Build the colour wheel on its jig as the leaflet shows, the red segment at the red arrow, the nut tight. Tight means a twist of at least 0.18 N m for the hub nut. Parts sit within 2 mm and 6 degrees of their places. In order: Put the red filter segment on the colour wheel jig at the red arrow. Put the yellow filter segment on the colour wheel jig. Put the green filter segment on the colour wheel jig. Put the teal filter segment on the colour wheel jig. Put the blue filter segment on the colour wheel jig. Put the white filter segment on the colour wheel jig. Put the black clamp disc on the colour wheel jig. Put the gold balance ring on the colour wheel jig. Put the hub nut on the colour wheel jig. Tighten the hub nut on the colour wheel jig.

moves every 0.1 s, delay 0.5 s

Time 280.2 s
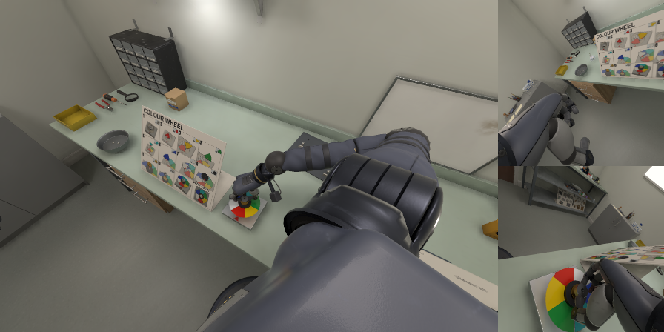C552 R495660332500600500400500499011t517528607i518564608m506544566r490540558l479540553e593585324 L379593274500600500537500407031t516485607i516421608m506456574r490460566l479461559e377567175 E455552

R500501500500561499500e429545441
R499501499499562499500e436531478
R499501499500562499500e441522504
R500501500500561499500e435519501
R499501500500546500500
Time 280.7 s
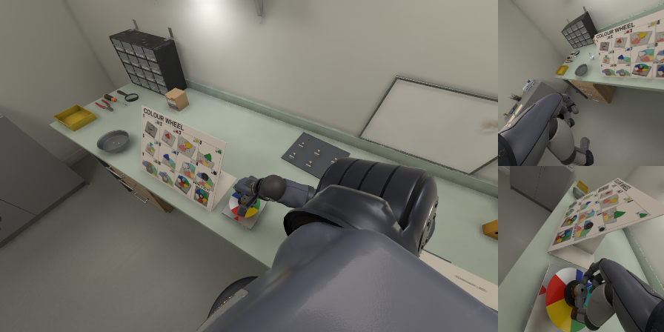C552 R495660333499600500440500580011t517528607i518564608m506545563r490541557l478541552e586618285 L379593274500600500537500407031t516485607i516421608m506456574r490460566l479461559e377567175 E455552

R499501500500522499500r500501500
R499501500499506499500t501505498i501494498
R499501500499501500500t501500500i500499500r500499500
Rt500498500i500501500r500499500
Rt500496501i500503500
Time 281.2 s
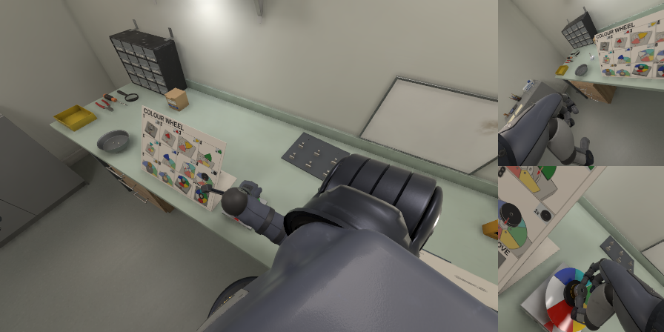C552 R496660332499600501536500593011t517528607i518564608m506545562r490542556l478541551e553634272 L379593274500600500537500407031t516485607i516421608m506456574r490460566l479461559e377567175 E455552

Rt500495501i500504499
R500500500t500493500i499508499m500499503r500499502l500499501
Rt500497499i499506499m500498507r500499504l501497503
Rm500499508l500498505
Rm500499507r500499506
